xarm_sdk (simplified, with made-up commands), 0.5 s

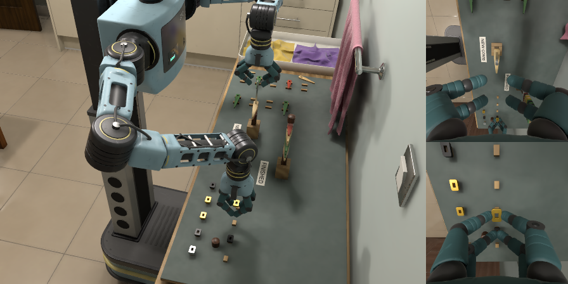R 394 -327 86, 0 1 -100, 100 6 0, 10, tips 19 -14 131, 19 13 131, -19 6 128, -19 -6 128. L 365 41 243, 1 -1 -100, 100 6 1, 26, tips 19 21 109, 19 -21 109, -19 -21 109, -19 21 109. Base. Camera 527 -1064 976, -20 73 -66, 96 27 2
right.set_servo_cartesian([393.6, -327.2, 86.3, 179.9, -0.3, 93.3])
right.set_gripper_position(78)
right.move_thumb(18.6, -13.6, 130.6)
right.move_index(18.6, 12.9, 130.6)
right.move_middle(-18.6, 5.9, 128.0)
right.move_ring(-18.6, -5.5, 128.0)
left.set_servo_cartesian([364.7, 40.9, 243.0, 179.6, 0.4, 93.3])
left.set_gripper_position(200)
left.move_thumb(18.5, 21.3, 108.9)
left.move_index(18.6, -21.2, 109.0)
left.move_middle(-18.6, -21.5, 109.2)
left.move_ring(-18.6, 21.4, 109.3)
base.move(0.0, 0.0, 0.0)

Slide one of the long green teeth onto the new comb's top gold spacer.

right.set_servo_cartesian([385.1, -239.6, 154.5, 180.1, -0.3, 93.3])
right.set_gripper_position(0)
right.move_thumb(18.6, -1.9, 126.0)
right.move_index(18.6, -6.4, 121.6)
right.move_middle(-18.6, -4.4, 122.9)
right.move_ring(-18.6, 4.8, 123.0)
left.set_servo_cartesian([360.5, 139.1, 245.9, 179.9, 0.2, 93.3])
left.set_gripper_position(201)
left.move_thumb(18.5, 21.4, 109.0)
left.move_index(18.6, -20.9, 108.9)
left.move_middle(-18.6, -21.1, 109.0)
left.move_ring(-18.6, 21.0, 109.3)
base.move(-0.2, -0.1, 0.0)
